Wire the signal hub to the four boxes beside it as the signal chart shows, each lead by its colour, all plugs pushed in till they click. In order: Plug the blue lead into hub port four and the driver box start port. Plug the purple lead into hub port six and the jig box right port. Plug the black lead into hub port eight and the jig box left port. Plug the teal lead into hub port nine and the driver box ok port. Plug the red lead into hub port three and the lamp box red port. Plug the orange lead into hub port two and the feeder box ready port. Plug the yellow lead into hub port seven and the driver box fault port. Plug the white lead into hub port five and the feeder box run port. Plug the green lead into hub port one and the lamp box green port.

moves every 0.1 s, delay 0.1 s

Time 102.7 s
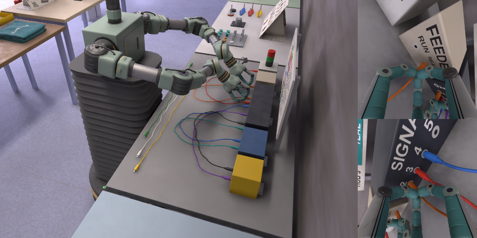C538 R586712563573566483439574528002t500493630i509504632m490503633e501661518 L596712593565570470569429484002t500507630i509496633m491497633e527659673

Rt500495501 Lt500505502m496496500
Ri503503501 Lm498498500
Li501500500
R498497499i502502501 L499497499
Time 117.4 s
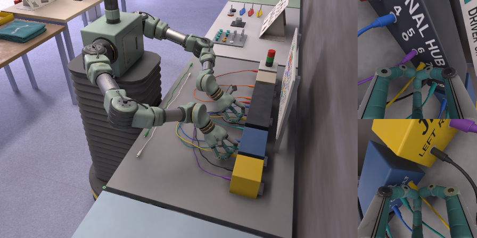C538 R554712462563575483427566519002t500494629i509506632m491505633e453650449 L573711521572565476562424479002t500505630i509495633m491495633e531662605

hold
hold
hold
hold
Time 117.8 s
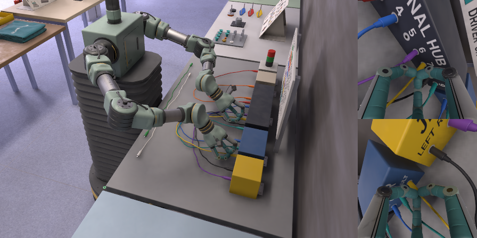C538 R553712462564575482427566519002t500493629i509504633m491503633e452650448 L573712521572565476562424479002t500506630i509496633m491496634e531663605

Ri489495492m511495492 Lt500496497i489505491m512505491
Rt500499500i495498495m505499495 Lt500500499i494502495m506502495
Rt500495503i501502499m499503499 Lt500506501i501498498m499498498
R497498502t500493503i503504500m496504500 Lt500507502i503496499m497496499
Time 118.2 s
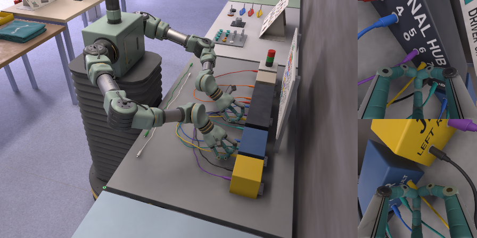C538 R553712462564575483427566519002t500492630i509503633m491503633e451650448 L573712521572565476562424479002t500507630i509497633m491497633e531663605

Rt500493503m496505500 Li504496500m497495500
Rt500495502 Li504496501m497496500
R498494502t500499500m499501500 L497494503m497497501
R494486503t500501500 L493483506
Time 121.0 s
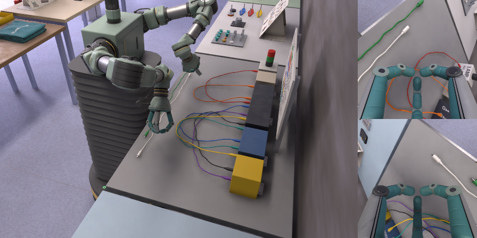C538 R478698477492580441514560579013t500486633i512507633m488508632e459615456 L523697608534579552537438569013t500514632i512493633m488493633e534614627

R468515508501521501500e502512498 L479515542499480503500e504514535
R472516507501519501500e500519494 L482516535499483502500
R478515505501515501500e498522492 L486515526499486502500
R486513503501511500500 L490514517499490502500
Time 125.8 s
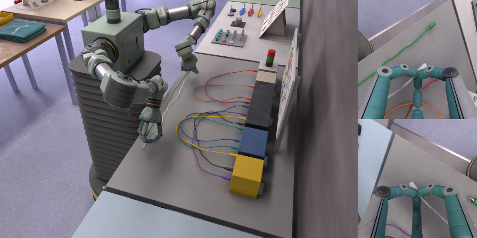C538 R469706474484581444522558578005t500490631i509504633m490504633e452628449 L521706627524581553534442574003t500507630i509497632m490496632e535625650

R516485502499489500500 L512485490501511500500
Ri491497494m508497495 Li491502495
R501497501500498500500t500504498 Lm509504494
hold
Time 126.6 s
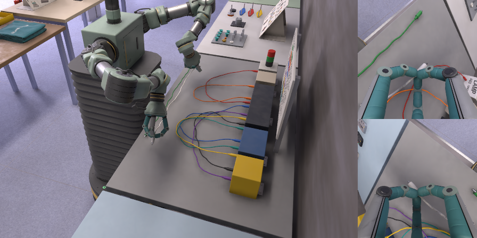C538 R475701474491581442511559580002t500493630i509504633m490504633e453625450 L525701623531581550543441568002t500507631i509497633m490495633e534620649

R506483503499495499500 L503487500500505499500
R517473510498490499500 L511478498500510498500
R529468519498485498500 L521471495500514498500e493488518
R539470528497481498500 L528470494500517497500e493493522
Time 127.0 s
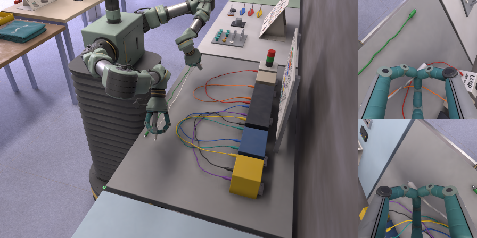C538 R479695475497580440506560580002t500493630i509504633m490504633e454621451 L528696622535580548547440565002t500507631i509497633m490495633e533617650

R544475535497479498500 L529473495501517497500
R546482538496479498500 L529479496501518497500
R548487538496479498500e537502528 L532484494501518497500
R549491537497480498500 L535489493501518497500
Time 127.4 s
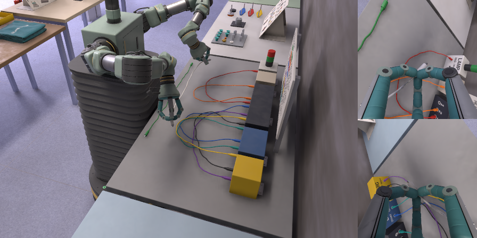C538 R495687487514577438487563576002t500493630i509504633m490504633e465614461 L539688620547579540558438553002t500507631i509497633m490495633e531615658

R550494536497480498500 L538493491501518497500
R550497535497480497500t500503499i490496493m510496493 L539496491501518497500t500496498i489504493m511505493
R550500536497479497500t500504498i489495492m511496492 L540499491500518496500t500495497i488504492m512506492
R550502536497479497500i488495491m512495491e524533517 L540502492500518496500i488505491m512506491e497545521
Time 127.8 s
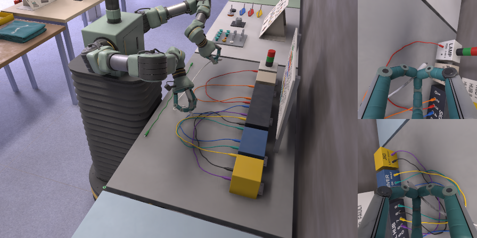C538 R514685500530575441471567569002t500493630i509504633m490504633e477617470 L553686616557577529567436538002t500507631i509497633m490496633e530623666

R550503536497479497500t500505498e522539516 L539505491500518496500t500494497i487505491m513506491
R549505535497479497500e520547516 L539507491501518497500
R549507535497479497500i488494491 L538509491501518496500
R549509534497479497500 L537512491501519496500
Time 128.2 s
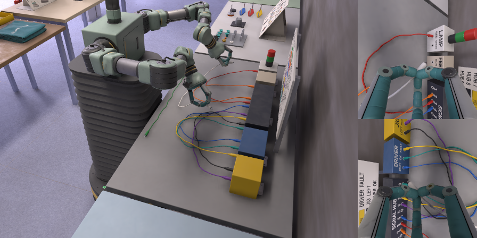C538 R533687514547571448456570556002t500494630i509504633m490504633e486629477 L568688613565575516571433523001t500506631i509497633m491496634e529638673

R548512534497479497500 L536515491500519496500
R547515534497479497500 L535519491500519496500
R546519533497479497500 L533522491500518496500
R545523532497479497500 L529526491500519496500
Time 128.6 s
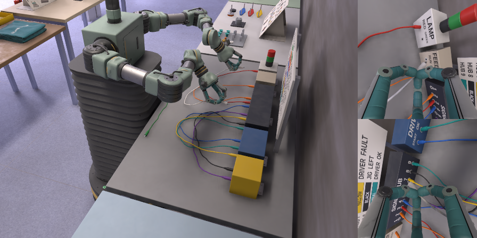C538 R552692527560569459445573541002t500494630i509504633m490504633e491647484 L582694610570572502572430506001t500506631i509496634m491496634e526648677

R544528530497479497500 L525530491500519497500
R537532527497481497500 L519531493500517497500
R528534520498484497500 L512530495500514498500
R517531513499488498500 L505525496500510498500
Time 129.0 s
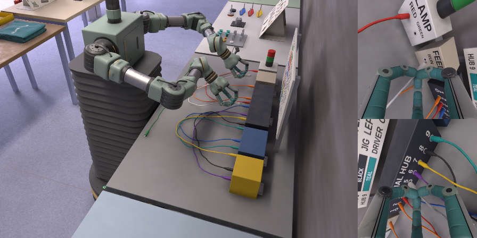C538 R568702538570566472439575524002t500494630i509504633m490504633e493660492 L592705608571569488569428490001t500506631i509496634m491496634e524655680

R509525506 L501519497
R503517502 L499512498
R500508500t500503498i489495492m511495492
Rt500502499i491496494m509496494
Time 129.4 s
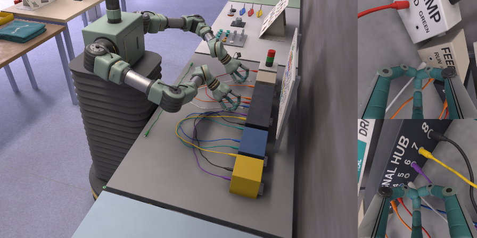C538 R572711540572565477438576519001t500494630i509504633m490504633e492666494 L593712607571569483567427486001t500506631i509496634m491496634e523659680

hold
hold
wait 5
R498498499m510496493 L498497498
R498498498
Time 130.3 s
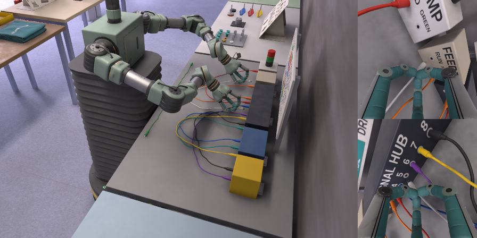C538 R571711540573565477438576519002t500493630i509504633m490504633e492666494 L593712607571569483567427486001t500506631i509496634m491496634e523659680

hold
hold
hold
R502499498501500502500 L503499498500503499500
R505500497502500505500 L506499497500505497500
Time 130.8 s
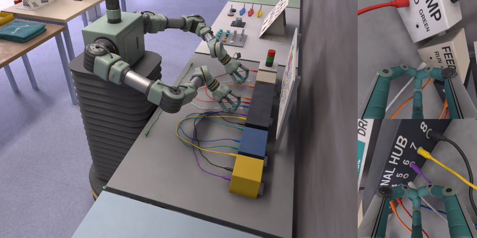C538 R571711540573565477438576519002t500493630i509504633m490504633e492666494 L593711606571569483567427486001t500506631i509496634m491496634e523659680

R507499496502500507500 L508499497500507497500
R507499497502500506500 L507499496500506497500
R508498496502500504500 L508498496
R509498495 L509498495
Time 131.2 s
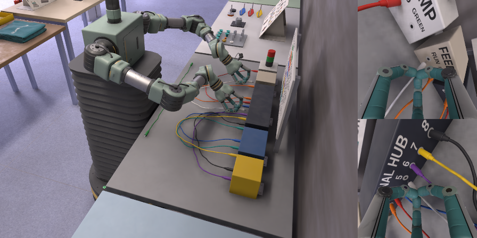C538 R574712539568570478433571521002t500493630i509504633m490504633e493664494 L595712605571566478564425481001t500506631i509496634m491496634e523659681

R510498494 L510498495
R510499494 L511498495
R510499495 L511497495
R512499494t500503498i489495492m511495492 L513497495
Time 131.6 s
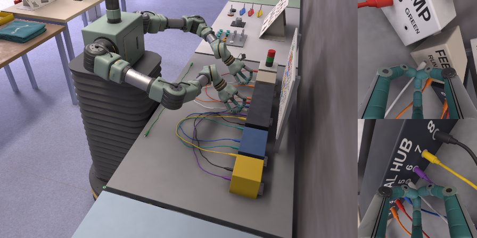C538 R577712538567572480432570522002t500494630i509504633m490504633e494663495 L598712604571566477563425480001t500505631i509496634m491495634e524659679

R513499493t500504498i488494491m512494491 L514498495
R514499492i487493490 L514499495
Rt500504498 L511499495
R508499494499501499500 L508498496
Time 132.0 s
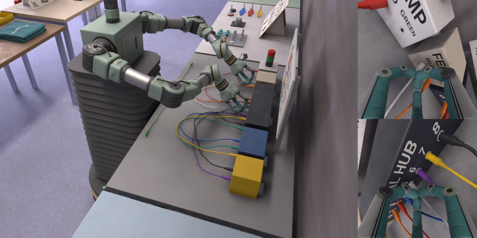C538 R579711538566572480431569522002t500495630i509506633m490506633e494663497 L601712604571566477563425480002t500504630i509493633m491494634e525659676

R503500496 L503499498
R497501499 L498499500
R495501500 L495500501
R493500500m513492490 L494499501
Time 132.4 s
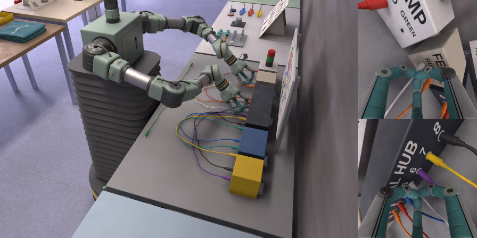C538 R579711538567572479432570522002t500495630i509506633m490506633e494663497 L601711604571566477563425480002t500504630i509494633m491494634e525659677

L494498500
hold
hold
Li487507489m513507489
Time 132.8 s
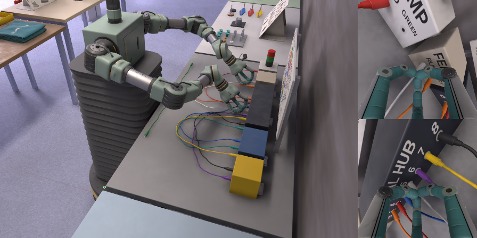C538 R578712538567571479432570522001t500494630i508504634m490504634e494663496 L600712604572566477563425481001t500505631i509495634m491495634e524659678

R496499500
hold
hold
Rt500504498i488494491m512495491 Li488506491m512506491
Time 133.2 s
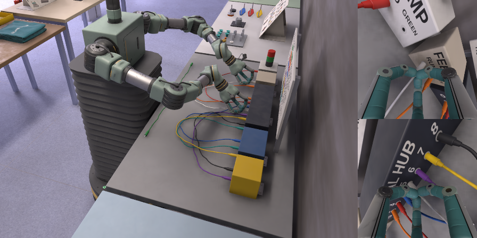C538 R578712538567571479432570522001t500494630i508504634m490504634e494663496 L600712604572566477563425481001t500505631i509496634m491496634e524659678

Rt500499499i494498494m506498494 Lt500501499i494502494m506502494
Rt500494502i501502498m500502498 Lt500507501i501498498m499498498
Rt500493502i504504499m497504499 Lt500508502i503497499m497497499
Ri504505500 Li504496500m497496500
Rt500496501i504504500m497504500 Lt500503501
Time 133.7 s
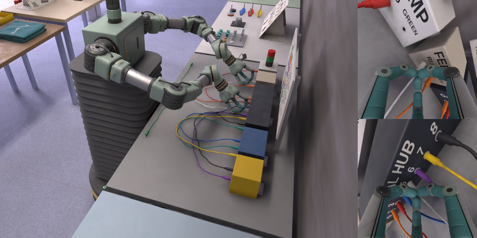C538 R578712538567571479432570522006t500489632i509504632m490504632e494663496 L599712604572566477563425481006t500511632i510495632m490495632e524659678

Rt500499501i504504501 Li501499500
hold
R495494500i503503502m498502501 L497494500
R489483501 L492484502
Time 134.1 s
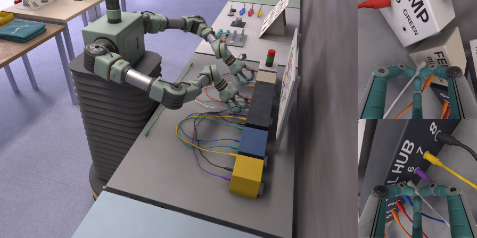C538 R578712538567571479432570522012t500486633i512507632m488507632e494663496 L599712604572566477563425481013t500514633i513493633m488493633e524659678

R481473499501505500500 L486475505500496500500
R473466497501512500500m500500501 L480469509499488501500
R466467495501518500500t500500499i499499500m501499500 L475469513499482502500
R461472493501521501500i498498500 L472472516498478503500
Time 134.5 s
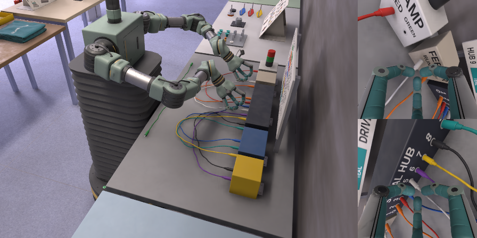C538 R572705538565572476433570526016t500486633i514509633m486508633e494659494 L596705606573566480564425484013t500514633i513493633m488493633e523656681

R457477491502523501500e505476502 L470476518498478503500
R455481490502523501500 L468480519498477503500
R453484489502523501500 L466483521499477503500
R452488489502523501500 L464487522499477503500
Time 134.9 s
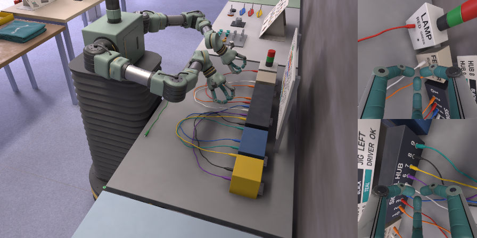C538 R558696535557573462442568544013t500486632i512507633m487508633e495651493 L585696613573568498568427504013t500514633i513493633m488493633e523653681

R452491488502523502500 L464489522499477503500e504486497
R452493487502523502500 L464492523499477503500e504483497
R451494487502524502500 L464494523499477503500
R451496486502524501500 L463496523499477503500
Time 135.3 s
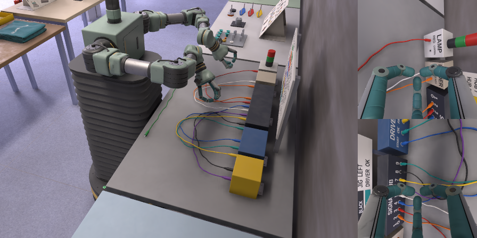C538 R541693531544575450455567560013t500486632i512507633m487508633e496636494 L573693621569571516567430524013t500514633i513493633m488493633e524648681

R451497486501524501500 L463497523499477503500
R451499486502523501500 L463498524499477503500
R451500487502523502500e495475503 L464500524499477503500
R451502486502523502500e495482500 L463501524499477503500
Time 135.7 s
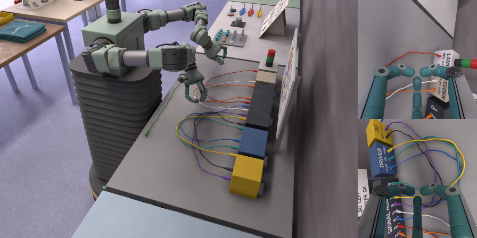C538 R523692526528576441474565571013t500486632i512507633m487508633e495621496 L560692630560573532560432543013t500514633i513493633m488492633e525640681

R451503486502524502500e495486499 L463503523499476504500
R451504486502524501500e495488496 L463503523499476504500
R452505487502523501500e494490492 L464505523499476503500
R452506486502523501500e494495491 L464506523499477503500
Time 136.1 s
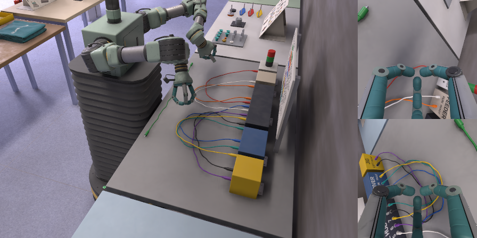C538 R506694521510578438494563578013t500486632i512507633m487508633e493614496 L547693639546576546548436560013t500514633i513493633m488492633e525631680

R453508487502522501500e494499488 L465508523499477503500
R453509487502523501500e494503485 L468509522498477503500
R454511487502522501500 L469511521498477503500
R454513487502522502500 L468513521498478503500
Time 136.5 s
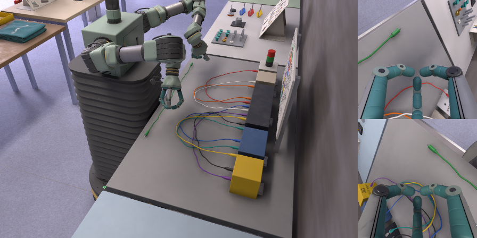C538 R488697516492579440515561578013t500486632i512507633m487508633e491613493 L535697648529578555531438572013t500514633i513493633m488493633e523627681

R458515488502521501500 L469515520499479503500
R464517489502519501500 L472516517499482503500
R474516492502515501500 L478515512499486502500
R483514495501511501500 L485513507499489501500
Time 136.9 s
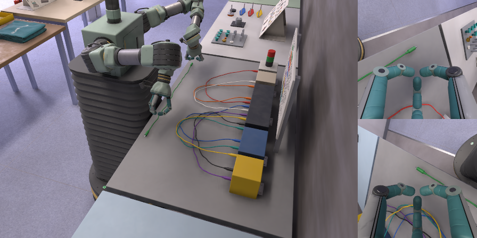C538 R473702512476581446534559573013t500486632i512507633m487508633e488616486 L524702655511580558513440579013t500514633i513493633m488493633e520629686

R491510497 L492509503500493501500
R496505499500503500500 L496505501
L499501500500499500500
hold
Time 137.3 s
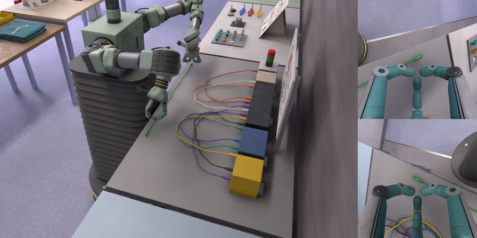C538 R469707511470581449541559570013t500486632i512507633m487508633e488620483 L520707658504581559506441581013t500514633i513493633m488493633e520631687

hold
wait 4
L498498500
R499500499
hold
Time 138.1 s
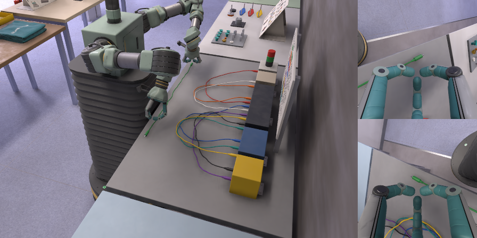C538 R469707511470581449541559569013t500486632i512507633m487508633e488620483 L520707658504581559506441581013t500514633i513493633m488493633e520631687

hold
hold
R494507493t500497500i503502499m498501500e497512491 L498507509t500503500i503499500m497499500
R490516486501498500500 L497515518
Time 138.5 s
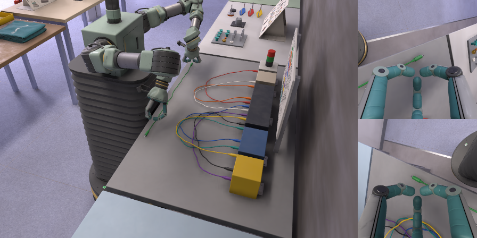C538 R469707511470581449541559570013t500486632i512507633m487508633e488620483 L520707658504581559506441581013t500514633i513493633m488492633e520631687

R487524482m498501500 L495523523i502499500
R489527484500497500500i501500500 L496525520500500500500t500501500
R492524489 L497524514
R495520494500499499500 L498520508
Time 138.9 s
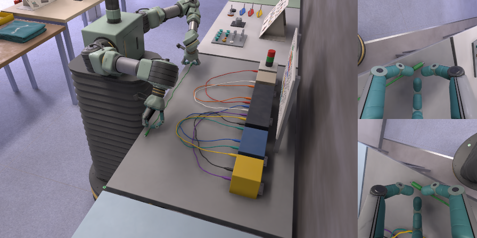C538 R465716506471581449539559571018t500483632i515509632m485509633e486629477 L519715665504581559506441581018t500517633i515492633m485492633e515638694

R498513497 L499514503
R498509498 L498508501
R499504499 L498503500
L498501500m500499500
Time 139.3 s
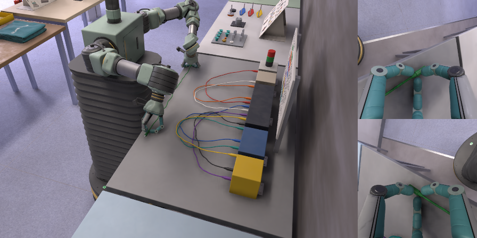C538 R465720505472581449539558571018t500483632i515508632m485508632e486634476 L519720667504581559506441581018t500517633i515492632m485492633e514642695

Ri500501501
Ri500502501 Li501498501
Rm500502501 Lm500498500
Rt500504500i497500501m503500501 Lt500496500i497500501m504500501
Ri496499501m504499501 Lt500495500i496501501m504501501
